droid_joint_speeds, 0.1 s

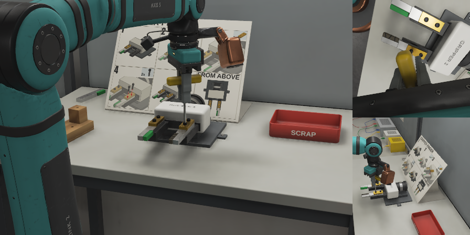R joints 11 -11 107 0 84 47, 534 -91 148, 0 0 -100, 84 54 -1, 17. Base. Camera -666 -395 536, 91 25 -34, 26 -97 -2

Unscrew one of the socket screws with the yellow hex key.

[0.01, 0.00, 0.00, 0.01, 0.00, -2.03, 1.00, 0.000, 0.000, 0.00]
